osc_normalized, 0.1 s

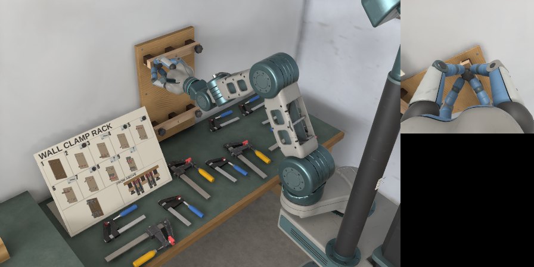R 738 240 414, 99 12 -1, 11 -93 34, 25, tips 0 -21 156, 22 0 157, 0 23 157, -22 0 157. Base. Camera -404 855 1119, 65 -45 -61, -57 -82 0

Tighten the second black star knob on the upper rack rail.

[0.003, -0.001, 0.001, 0.271, 0.032, -0.007, 0.87, 0.000, 0.000, 0.000, 0.000, 0.000, 0.000, 0.000, 0.000, 0.000, 0.000, 0.000, 0.000, 0.000, 0.000, 0.000]
